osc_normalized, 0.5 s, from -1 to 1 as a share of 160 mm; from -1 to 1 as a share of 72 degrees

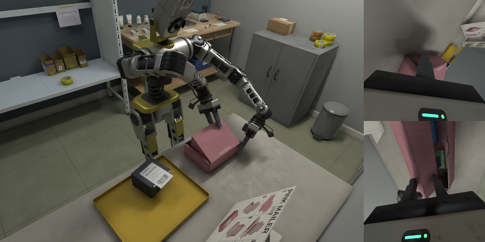R 413 3 981, 61 -4 -79, -79 6 -61, 40. L 555 38 908, 2 -76 -65, 26 -62 74, 0. Base. Camera 884 -741 1684, -54 57 -62, 70 71 4

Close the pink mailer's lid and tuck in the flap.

[-0.068, 0.005, -0.094, 0.005, 0.011, 0.005, -0.22, 0.000, 0.000, 0.000, 0.000, 0.000, 0.000, 1.00, 0.000, 0.000, 0.000]
